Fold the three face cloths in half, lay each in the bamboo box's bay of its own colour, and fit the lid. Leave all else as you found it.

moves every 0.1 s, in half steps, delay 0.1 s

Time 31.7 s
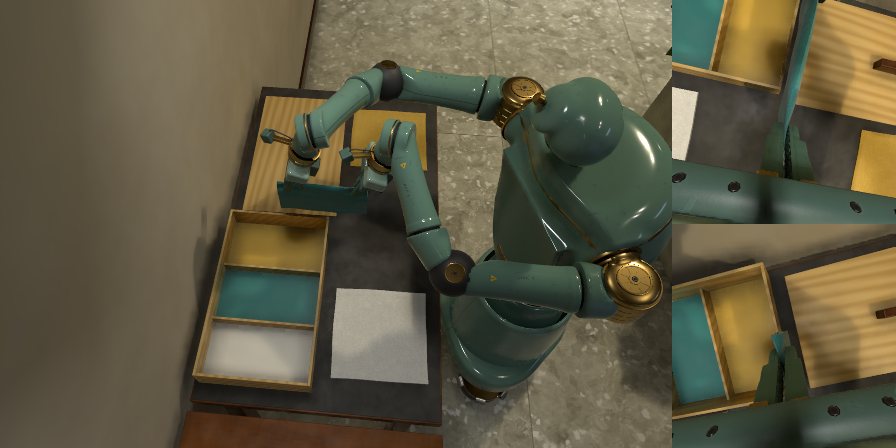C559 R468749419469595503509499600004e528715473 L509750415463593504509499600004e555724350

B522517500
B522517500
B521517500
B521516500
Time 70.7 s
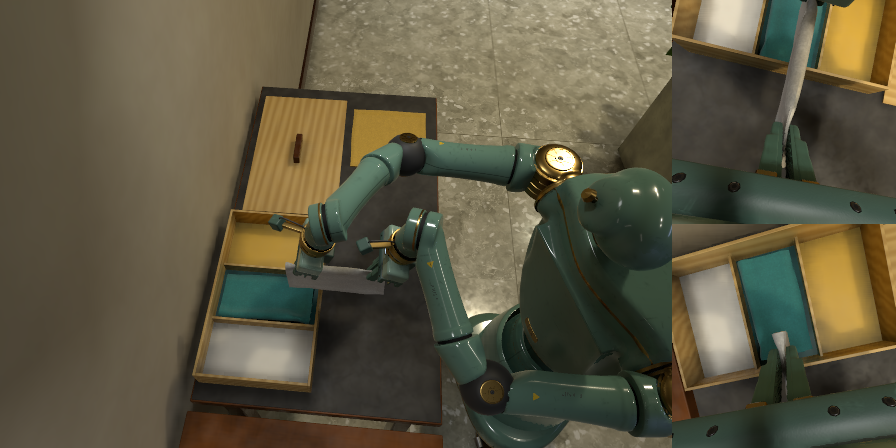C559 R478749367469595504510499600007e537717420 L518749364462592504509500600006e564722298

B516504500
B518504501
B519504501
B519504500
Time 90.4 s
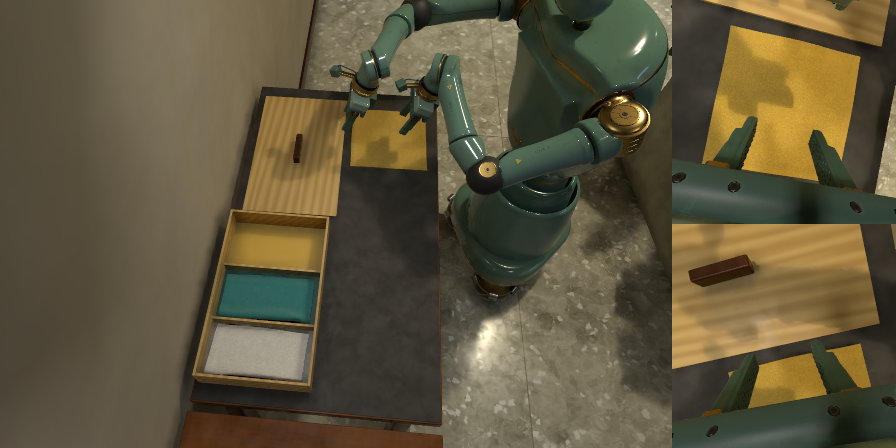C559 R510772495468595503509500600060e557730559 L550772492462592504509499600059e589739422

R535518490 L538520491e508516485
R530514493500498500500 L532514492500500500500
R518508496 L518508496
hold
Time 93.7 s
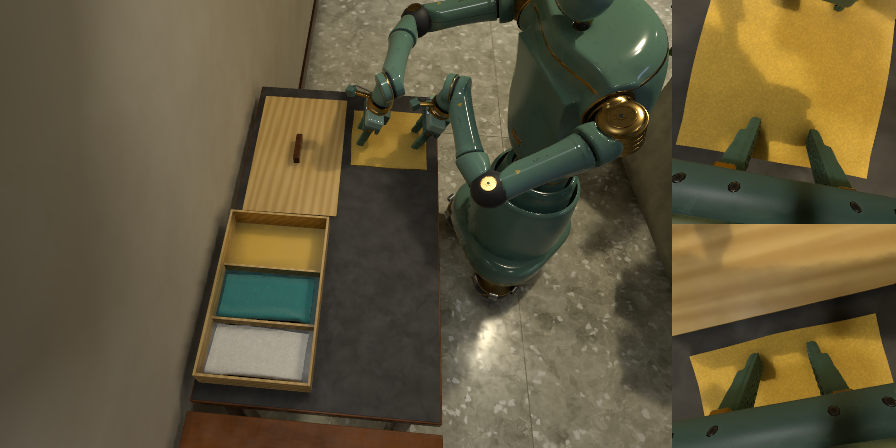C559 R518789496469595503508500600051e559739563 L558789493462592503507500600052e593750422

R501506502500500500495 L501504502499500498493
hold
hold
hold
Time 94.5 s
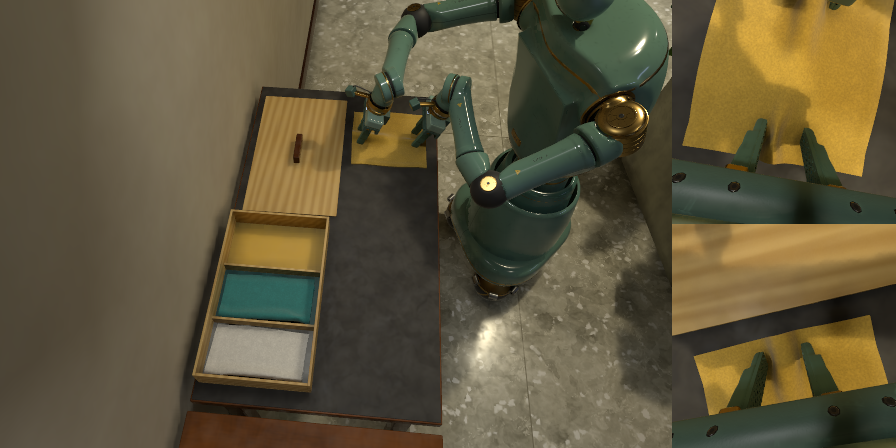C559 R518789496469595503508500600039e559739563 L559789493462592503507500600039e593750421

R501506502500500500492 L501504502499500498493
hold
hold
hold
R501506502500500500493 L500504500500500500493
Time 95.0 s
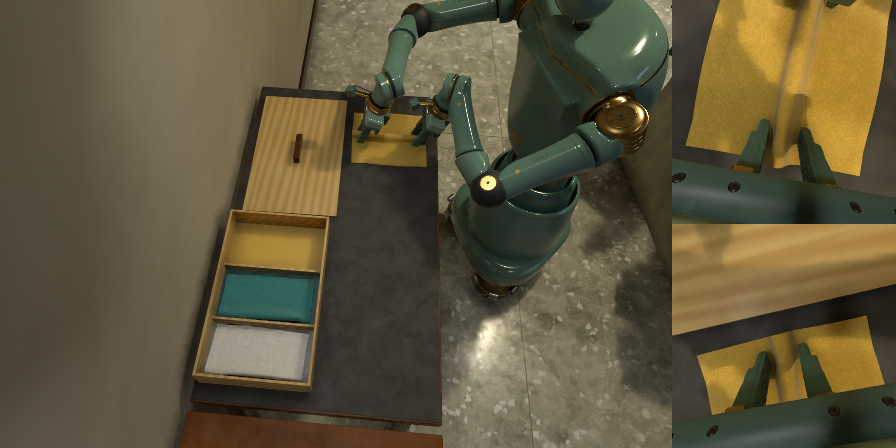C559 R518789496469595503508500600032e559739563 L559789493462593503507500600032e593750422

hold
hold
hold
R500506500502500499493 L500504500502500499492
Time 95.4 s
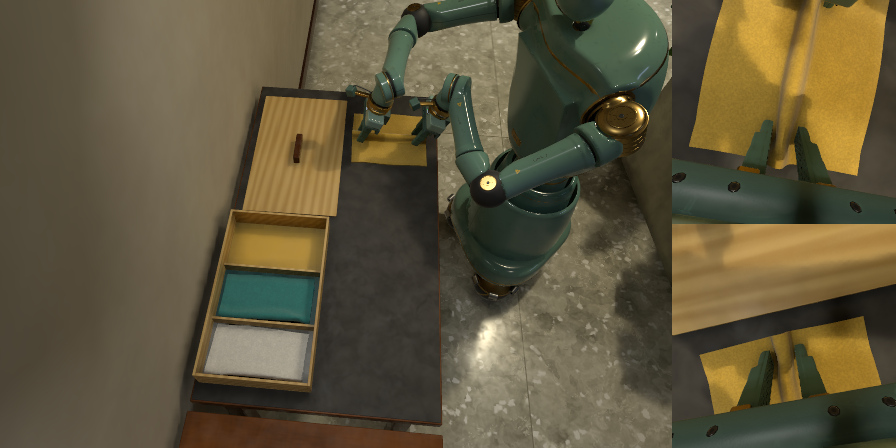C559 R519789496469595502508500600026e559739563 L559789493462593503507500600026e593750422

hold
hold
hold
R501506502500500500493 L501504502500500500493
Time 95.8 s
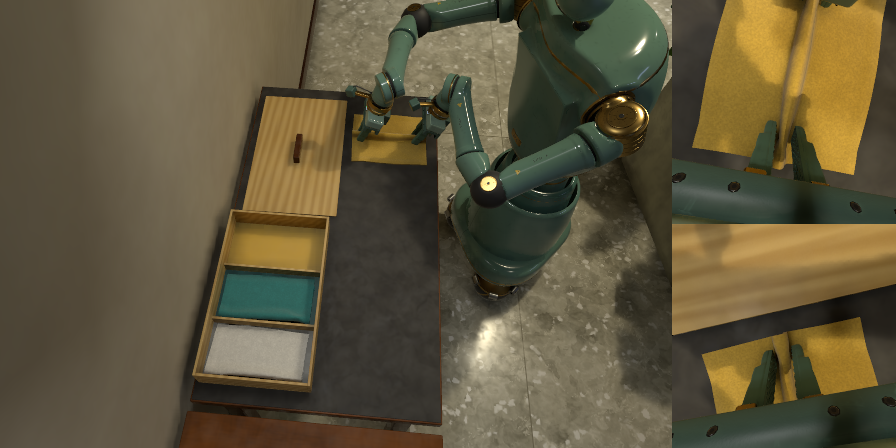C559 R519789496469595503508499600019e559739563 L559789493462592503507499600019e593750421

hold
hold
hold
R501506502499500498495 L501504502499502498495
hold
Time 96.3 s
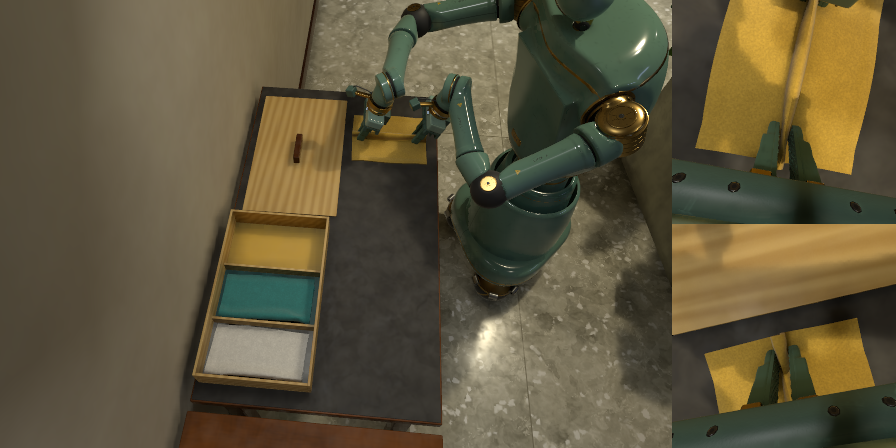C559 R519789496468595503508500600007e559739563 L559789493462592503507500600006e593750422

hold
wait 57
R501496502 L500494500
R500488500 L500486500e500496500
R500478500 L501478502
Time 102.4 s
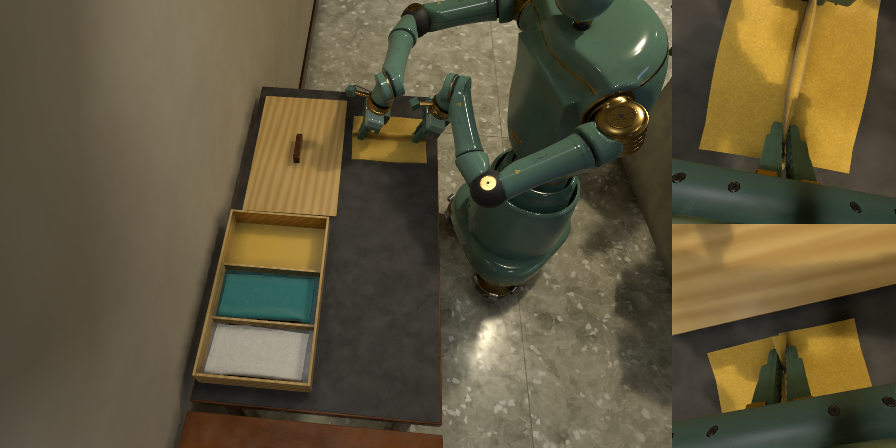C559 R519788496469595502507500600007e559739563 L558788493462593503508500600006e593749422

R500472500 L503474501
R501470502 L502470499
R500470500 L502468499
R502468499 L502468499
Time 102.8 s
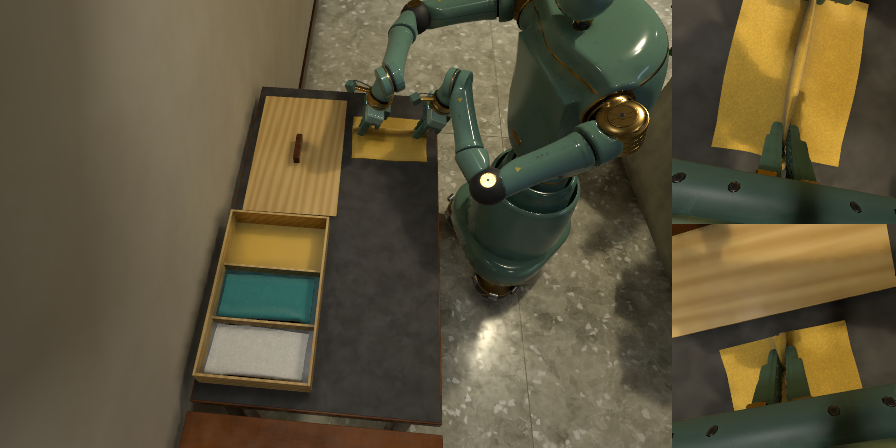C559 R518782496469595502508500600007e558735564 L559781493463593503508500600006e591745422

R502466499 L500466500
R501466502 L501464502
R501464502 L501464502
R502462499 L502462499
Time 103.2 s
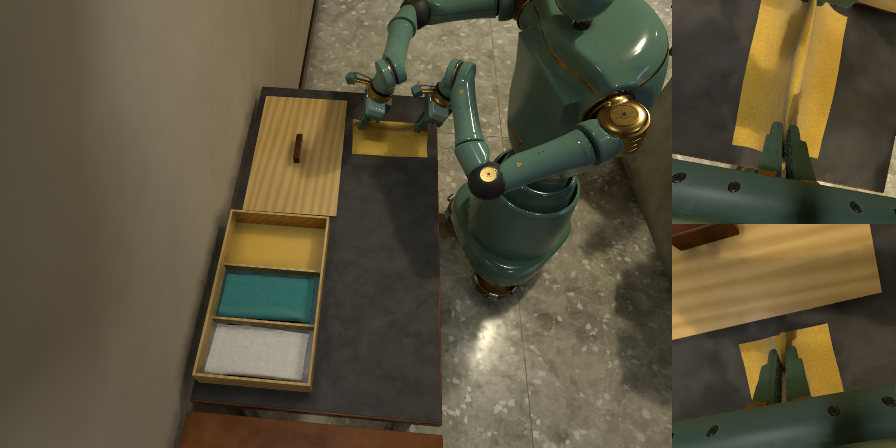C559 R518775496469595502508500600007e557730564 L559775493462593503508500600006e589739422

R500460500 L502462499e492474502
R497458503 L499460503
R494456507 L494456507
R488452512 L488454512
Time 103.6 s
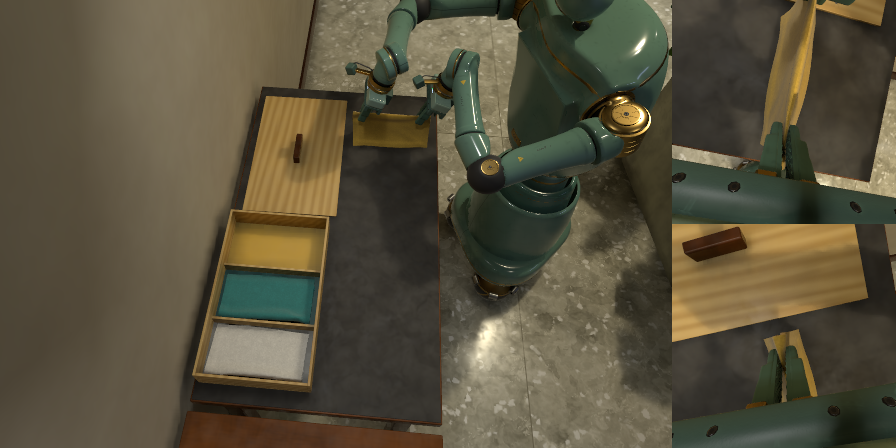C559 R518767496469595502507500600007e556725564 L558767494462593503508500600006e587732422

R481452520 L481452520
R475454527500502500500 L476454524
R472458531 L473458528e491478533
R473466528 L472466526
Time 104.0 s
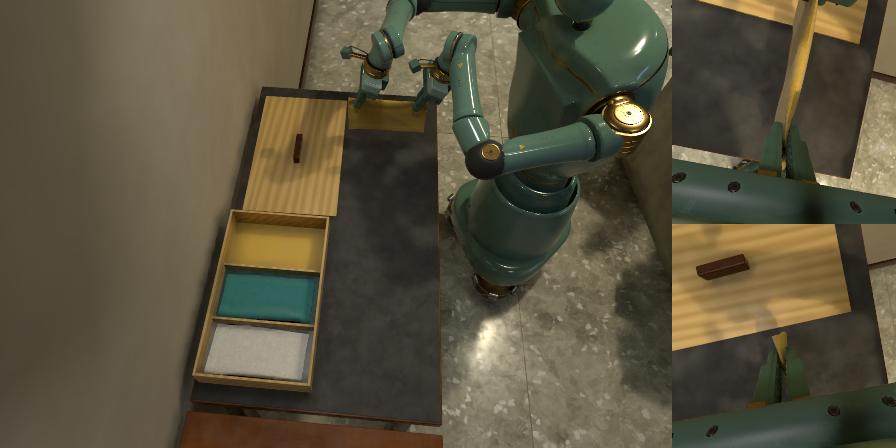C559 R513756502469595503508500600007e556719566 L553756499463593503508500600006e585724428

R472474526 L474474525501502502500
R474480525501502502500 L476482524
R476482524 L476484524
R476484524 L476486524500500500500
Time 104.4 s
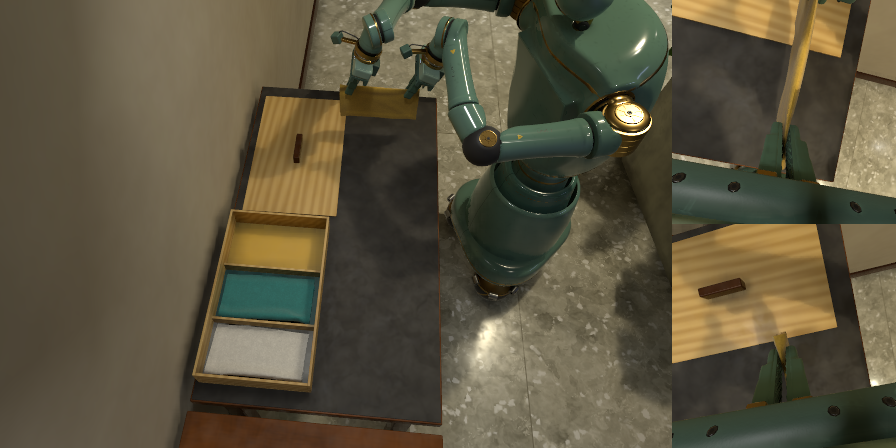C559 R507751507469595503509500600007e557717568 L547751504463593503509500600006e584722435

R476486524 L476488524
R476490524 L477490522
R478492524 L477490522
R479494521 L479492521
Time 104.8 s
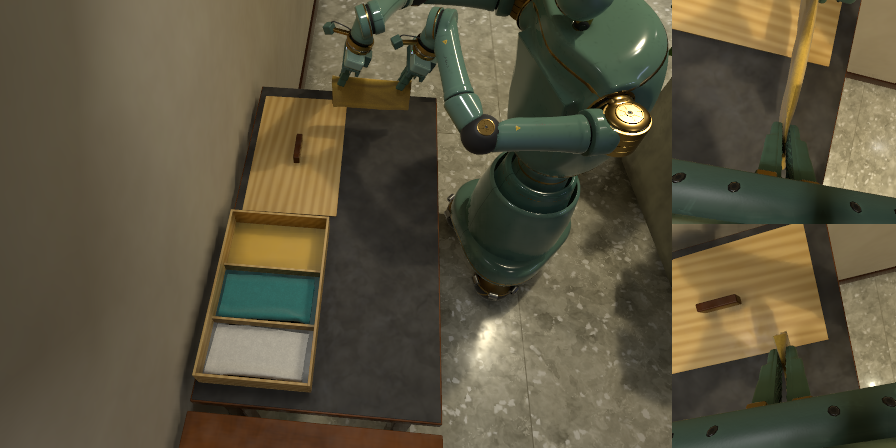C559 R503749512469595503509500600007e557717570 L543749508463593503509500600006e584721442

R481494520e501508502 L481494522e501506530
R482496519 L481496520
R483498517 L483498517
R492498510 L492500510
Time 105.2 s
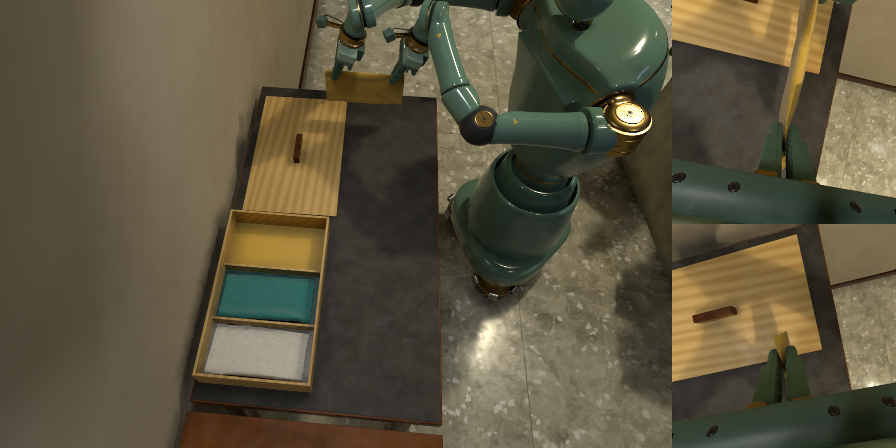C559 R498749517469595503509500600007e557718570 L538748513463593503509500600006e584721448

R499498503
L500498500
hold
hold
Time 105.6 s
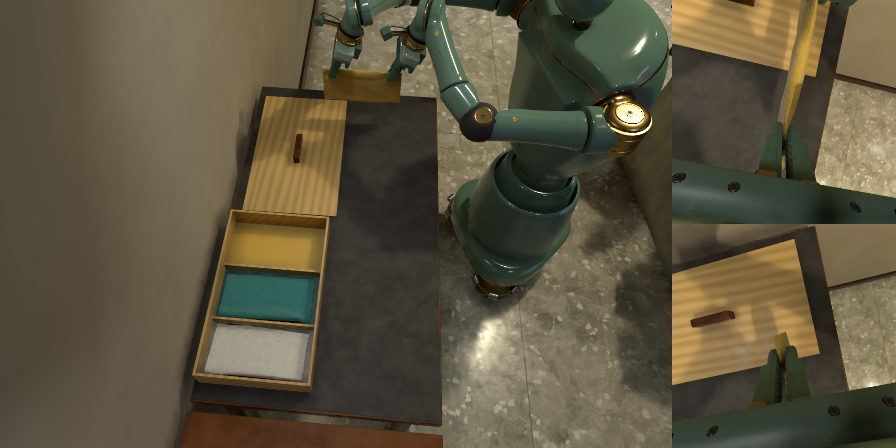C559 R498749517469595503509500600007e557718571 L537748514463593503509500600006e584721449

hold
hold
B501501500
B502503500
